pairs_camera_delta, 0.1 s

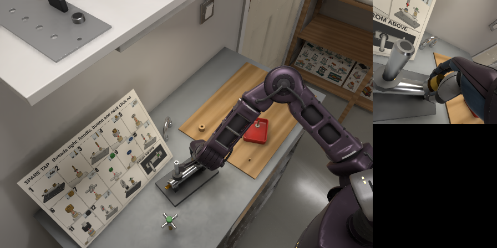R 33 121 1015, 1 61 80, -21 -78 59, 31, tips 12 17 105, 20 60 106, 6 61 106, -8 33 55, -18 33 50. Base. Camera 965, -1 -61 -79

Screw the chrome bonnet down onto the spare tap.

position x=-1 y=+0 z=+0 rotation rx=+0.0 ry=+1.5 rz=+2.0 grip=-16 thumb thumb_x=+1 thumb_y=+8 thumb_z=-2 index index_x=+0 index_y=-3 index_z=+0 middle middle_x=-1 middle_y=-4 middle_z=-2 ring ring_x=+0 ring_y=+0 ring_z=+1 little little_x=+0 little_y=+0 little_z=-1 | base forward=+0 left=+0 turn_left=+0.0
